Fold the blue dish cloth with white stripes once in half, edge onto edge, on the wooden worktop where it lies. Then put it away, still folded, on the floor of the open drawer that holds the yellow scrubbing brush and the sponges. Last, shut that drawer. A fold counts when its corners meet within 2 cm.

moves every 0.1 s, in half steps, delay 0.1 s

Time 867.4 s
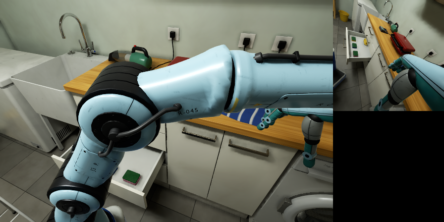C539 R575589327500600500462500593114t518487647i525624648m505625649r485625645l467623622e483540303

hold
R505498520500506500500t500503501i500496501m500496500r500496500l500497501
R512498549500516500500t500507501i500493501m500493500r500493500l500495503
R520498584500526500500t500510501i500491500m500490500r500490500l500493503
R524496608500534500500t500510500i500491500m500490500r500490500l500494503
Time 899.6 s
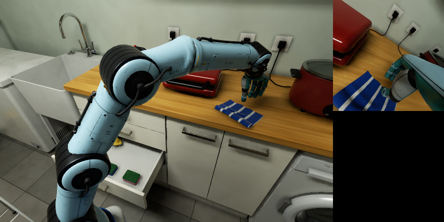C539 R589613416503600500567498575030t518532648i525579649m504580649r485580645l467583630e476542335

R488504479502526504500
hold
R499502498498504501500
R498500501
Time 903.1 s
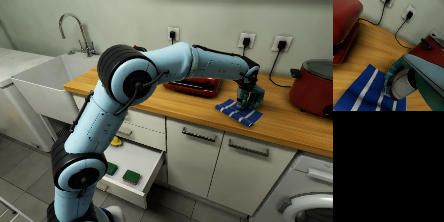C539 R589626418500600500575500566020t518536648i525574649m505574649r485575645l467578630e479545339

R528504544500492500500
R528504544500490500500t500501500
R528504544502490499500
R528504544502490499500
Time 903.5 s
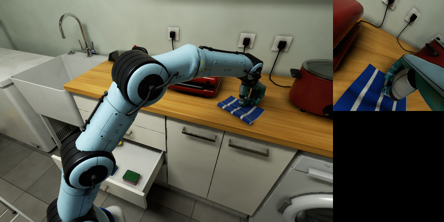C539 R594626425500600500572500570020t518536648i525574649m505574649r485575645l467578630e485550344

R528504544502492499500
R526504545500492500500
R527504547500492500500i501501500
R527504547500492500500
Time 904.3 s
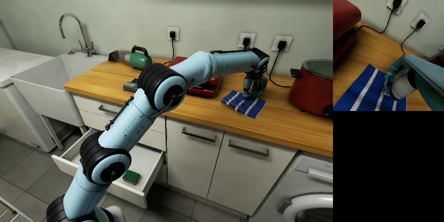C539 R603626440500600500564500577020t518537648i526575649m505574649r485575645l467578630e498564354

R523504535500494500500i499501501
R516504524
R508506512i500499500
hold
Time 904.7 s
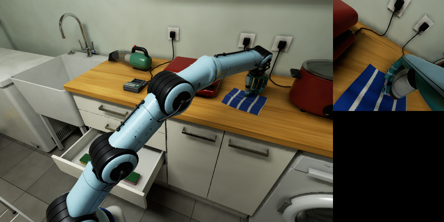C539 R607625446500600500561500579020t518537649i525575650m505574649r485575645l467578630e502570358

Rt500501499
hold
Rt500502499i500499500r500499500l500499500
R497498499500498500500t501498499i500503500m500503500r500503500l500502500
R496490497t501493500i499508500m500506500r500506500l500506500
R490480494t500488500i499513500m500509500r500509500l500509500
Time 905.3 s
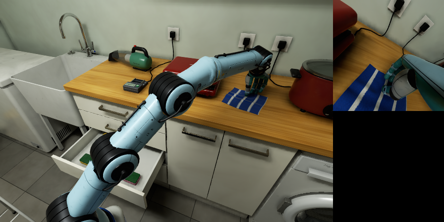C539 R607626446500600500561500579021t518536648i525575649m505576649r485577645l467579630e502570358

R483474488t499492500i500509500
R473476484i500503500
R466482479i500499500
R460488477
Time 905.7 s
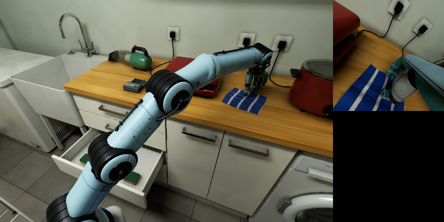C539 R604622444500600500561500580040t518527648i525586649m505584649r485584645l467587630e498565355

R459488475i500499500
R462498476
R468508475
R480512481t500501500
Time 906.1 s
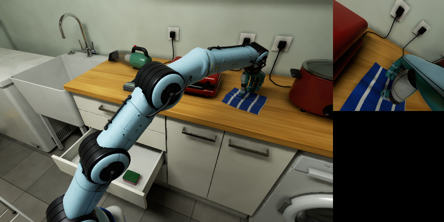C539 R597621440500600500561500579040t518527648i525584649m505584649r485584645l467587630e492558351

hold
hold
hold
hold
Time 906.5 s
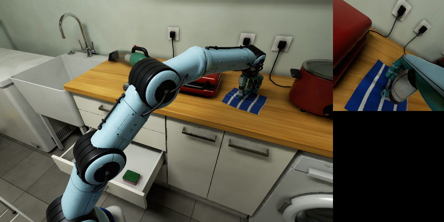C539 R595622438500600500561500580039t518527648i525584649m505584649r485584645l467587630e490556350

R497502499500502500500
R494506496500506500500
R493508494500508500500
R493510494
R494512496
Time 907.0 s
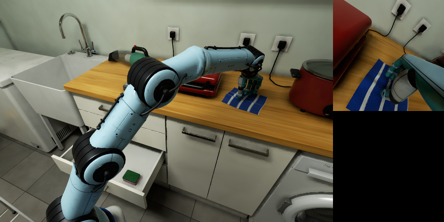C539 R594623437500600500563500578039t518528648i525584649m505584649r485584645l467587630e489555349

R496514497500502500500
R497514499
R500512500
R500512500
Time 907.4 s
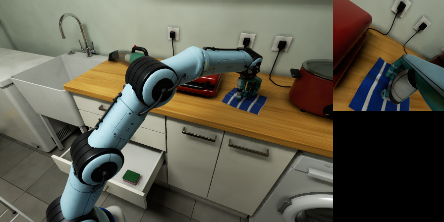C539 R594626437500600500564500577039t518528648i525584649m505584649r485584645l467587630e489555349

R500514500
R500500500
hold
Rt500500501i501500500
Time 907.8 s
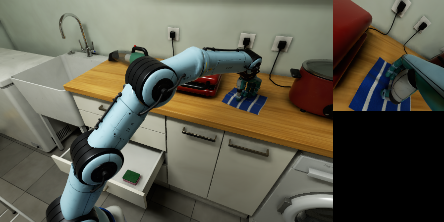C539 R594626437500600500564500577039t518527648i525584649m505584649r485584645l467587630e489555349

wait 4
R500496500i499500500
R500494500t500499499
R504492503
R507492506
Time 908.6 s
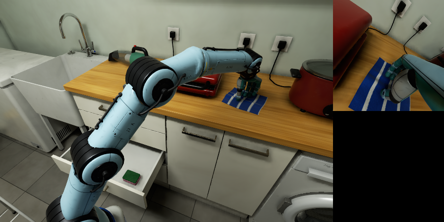C539 R594625437500600500564500577039t518527648i525584649m505584649r485584645l467587630e489555349

R507498506
R504504505
R501508502t500501500
R500510500
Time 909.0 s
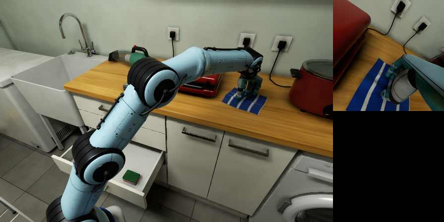C539 R595625438500600500564500577039t518527648i525584649m505584649r485584645l467587630e490556350

R499510498
R500512500
R500514500
R500500500
Ri501500500
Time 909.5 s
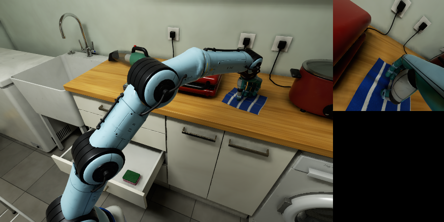C539 R595626438500600500564499577038t518527648i525584649m505584649r485584645l467587630e490556350

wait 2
Ri500501500
hold
Ri500499500m500499500r500498500l500498500
R500502500t500504500i500496500m500496500r500495500l500495500
R500504500r500495500l501495500
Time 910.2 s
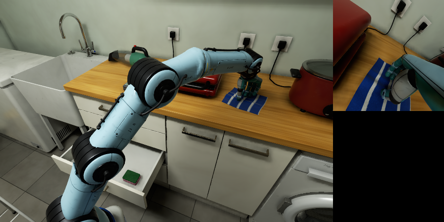C539 R595626438500600500564500577036t518528648i525583649m505582649r485582645l467585630e490556350

R500506500i500496500m500496500r500495500l501495500
Rt500503500i500496500m500496500r500495500l500495500
Ri500496500m500496500r500495500l500495500
R499508498t500503500i500496500m500496500r500495500l500495500
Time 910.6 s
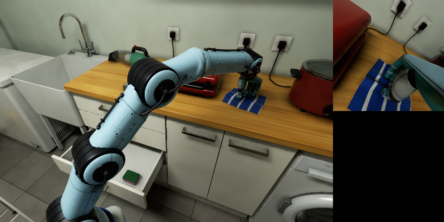C539 R595626438500600500564500577028t518532648i525578649m505577649r485575645l467578630e490556350

Rt500504500i500496500m500496500r500495500l500495500
Ri500496500m500496500r500494500l500495500
Rt500505500i500496500m500495500r500494500l500495500
Rt500505500i500496500m500495500r500494500l500495500
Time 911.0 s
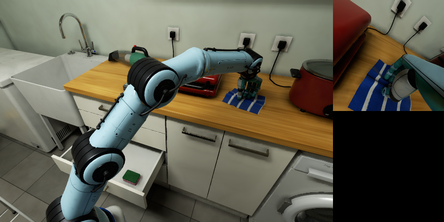C539 R595626438500600500564500577021t518533648i525573649m505572649r485568645l467571630e490556350

Rt500506500i500496500m500495500r500494500l500495500
Rt500507500i500495500m500495500r500494500l500495500
Rt500507499i500495500m500495500r500494500l500495500
Rt500508499i500495500m500495500r500495500l500495500
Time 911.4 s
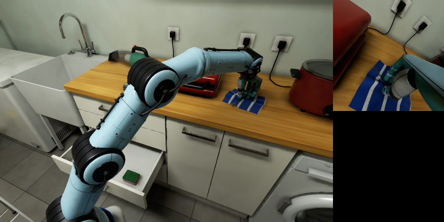C539 R595626438500600500564500577011t518537649i525567649m505565649r485561645l467565630e490556350

Rt500508499i500495500m500495500l501495500
Rt500507500i500495500m500495500
Rt500506500i500495500m500495500
Rt500506500i500495499m500496500
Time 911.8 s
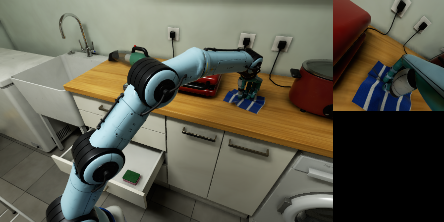C539 R595626438500600500564500577000t518544649i525561650m505559649r485558645l468560630e490556350

Rt500508500i500495499
Rt500507499
Rt501511496i499495498m500497498
Rt501517494i498491497m500496498
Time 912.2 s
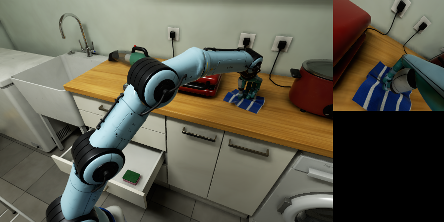C539 R595625438500600500564500577000t518545650i526560650m505558649r485558645l468560630e490556350

R500510500t502522492i498489496m501495497
hold
R500508500
Ri499489496
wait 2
R497492499
R496476495
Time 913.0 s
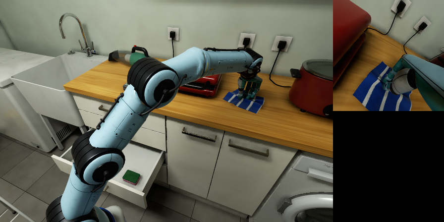C539 R595625438500600500564500577000t518546649i525560649m505557649r485558645l468560630e490556350

R486460484506500495500
R479452474511500490500
R480464476
R490482487506500495500
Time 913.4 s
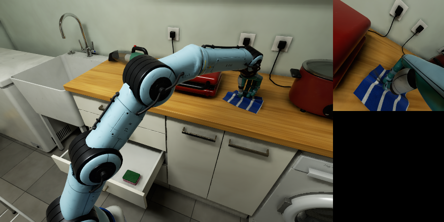C539 R592619435503600504564495577000t518546649i525560649m505557649r485558645l468560630e484551345

hold
hold
hold
hold
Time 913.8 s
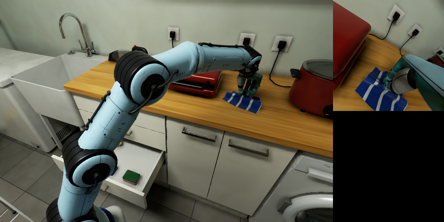C539 R592618435505600506564493577000t518546649i525560649m505557649r485558645l468560630e484550345

R496498497
R485492483508500494500
R471486467518500487500
R459482451525500482500
R455486446527500478500
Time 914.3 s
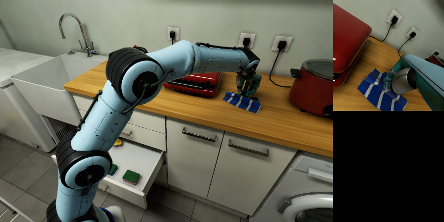C539 R588616431511598514563483576000t518546649i525560649m505557649r485558645l468560630e477544339

R453492443526500479500
R453496443522502481500
R455500442517502485500
R456502444514502487500
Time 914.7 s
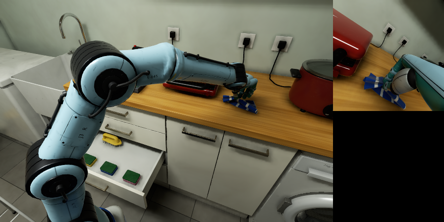C539 R581615422522594527560465572000t518547649i525560649m505557649r485558645l468560630e464539328

R457504445511500490500
R457506447511500490500
R458512449511500490500
R457520452511500490500
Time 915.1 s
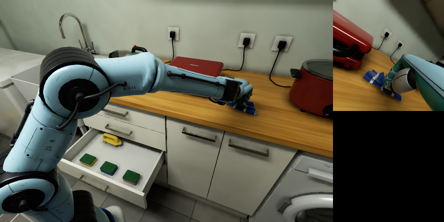C539 R574616413528590534558456569000t517550648i525559649m505556648r485558645l468560630e453541320

R460528453510500493500t501501500i500501500m499504501r500504500l500504500
R463534455508500494500
R469538462t501501500
R472540469m500502500
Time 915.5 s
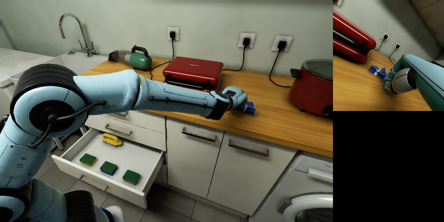C539 R567621405532587538556450566000t516548649i525559649m504560649r485561645l468563630e445547315

R482530480t501502499
hold
hold
Rt502504499
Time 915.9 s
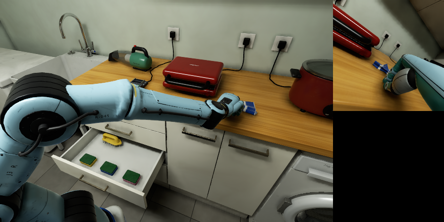C539 R565625403532587538556450566000t516548648i525559649m505561649r485562645l468564630e443548314

Rm500499500
hold
Ri501502500
Rt501503499
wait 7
Ri500503500
hold
hold
hold
Ri501503500
Ri501503500
hold
hold
Rt501502499
hold
Rt501503499
Rt501504499i500503500
Ri500503500
hold
R503488501497496504500t501502499i501506501m500502500r500501500l499502500
R505464506487492510500t501494500i501512502m500509501r500508500l499508500
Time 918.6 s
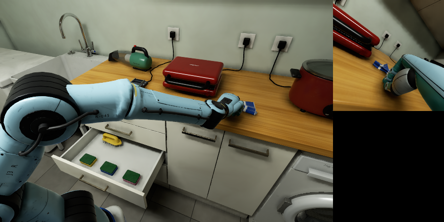C539 R565624403531587538556451567000t516547648i525559649m505560649r485562645l467564630e443548314

R511444510480488514500t501485500i501519502m500516501r500512500l499515500
R521438517475482516500t501483500i500519501m500516500r500516500l500512500
R535444519475476516500t500489500i500514499r500510499l500509500
R552456522476470514500t500496500i500506498r500506500l501506500
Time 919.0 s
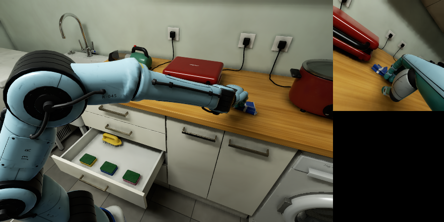C539 R567615405521593529552464577029t517531648i526579651m505578649r485578645l467579630e451537317

R563466526477466508500i500502499
R569472529480464505500m500501500
R570472531482462504500
R570472531483462506500t501501500i499500500
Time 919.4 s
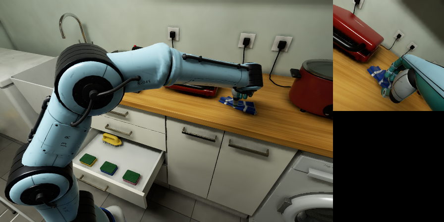C539 R578609410511597520536477591032t517531648i526581650m504580649r485580645l467583630e468540324

R570474531483462506500i499499500
R568474532483464506500
R568474532483464506500
R565474531485466505500
